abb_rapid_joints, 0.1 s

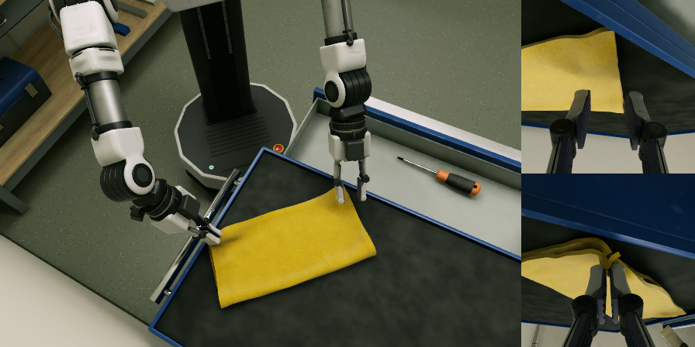R joints 113 2 53 37 -47 -91, 782 -170 1006, 29 45 -84, -90 42 -9, 3. L joints 122 -12 75 30 -9 -25, 783 125 1014, 61 -10 -79, 16 99 0, 31. Torso joints 700. Camera 1087 -117 1766, -47 9 -88, 28 96 -5
T_ROB_R: MoveAbsJ [112.6,1.8,53.3,37.3,-47.2,-91.1], vmax, fine, tool0;
T_ROB_R: g_MoveTo 2.9;
T_ROB_L: MoveAbsJ [122.2,-12.1,75.3,29.8,-9.0,-24.9], vmax, fine, tool0;
T_ROB_L: g_MoveTo 31.2;
Set_torso [699.7];

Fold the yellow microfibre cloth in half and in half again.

T_ROB_R: MoveAbsJ [113.1,2.6,53.9,37.1,-47.4,-91.7], vmax, fine, tool0;
T_ROB_R: g_MoveTo 0.0;
T_ROB_L: MoveAbsJ [122.5,-13.6,75.2,19.6,-10.5,-11.5], vmax, fine, tool0;
